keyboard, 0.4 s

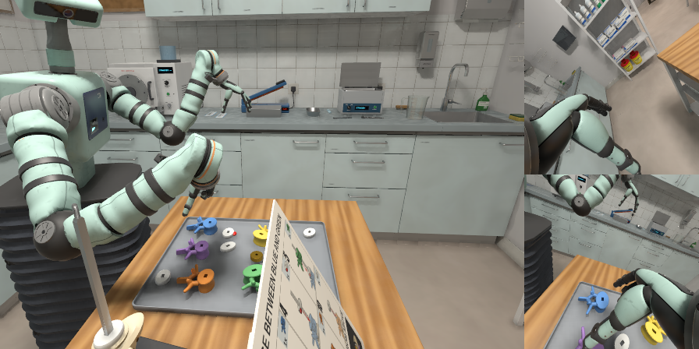R -158 330 643, -38 91 15, 37 0 93, 61, tips 13 -10 103, 13 89 104, 5 37 62. L -101 196 1156, 0 100 0, -98 0 -19, 81, tips 13 10 103, 18 -89 104, 3 -90 105. Base. Camera 1305, 0 37 93, 100 1 0

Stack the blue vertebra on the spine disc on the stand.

R> d8 f41 w45 q14 j1 x1
